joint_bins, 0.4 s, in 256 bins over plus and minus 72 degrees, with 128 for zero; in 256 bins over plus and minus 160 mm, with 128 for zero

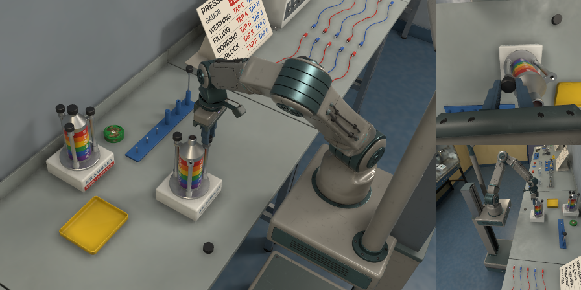R joints -72 41 -76 125 50 55 144, 440 92 242, 0 0 -100, -6 100 0, 25. Torso joints 614. Base. Camera -51 996 1249, 32 -63 -71, -85 -52 8

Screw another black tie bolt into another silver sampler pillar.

127 131 126 128 130 130 140 0 128 128 128 128
